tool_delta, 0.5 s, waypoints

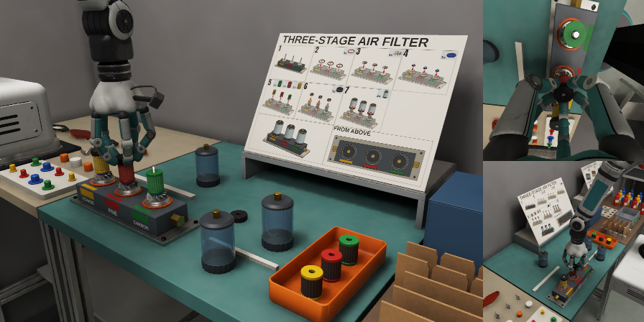R -238 264 797, 0 100 0, -100 0 -10, 32, tips 0 -23 147, 22 -7 147, 15 19 147, -14 20 147, -23 -7 147. Base. Camera 391, -1 33 94, 100 3 0

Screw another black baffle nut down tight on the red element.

R500500501500500618483t500513492i481506489m488485489r512483489l519505490 B500500500
